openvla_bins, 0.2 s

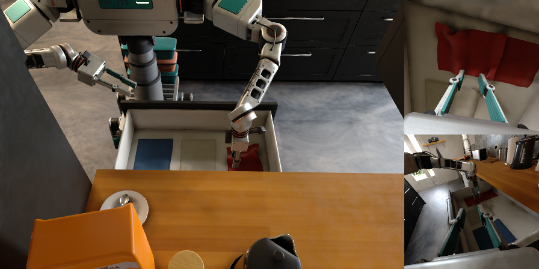R -277 -176 1121, 90 42 13, -27 75 -60, 36. L 137 102 1226, 0 63 77, -1 77 -63, 40. Camera 1791, 0 -63 -77

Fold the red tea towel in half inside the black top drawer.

128 128 128 128 128 128 64 127 139 144 128 128 128 71
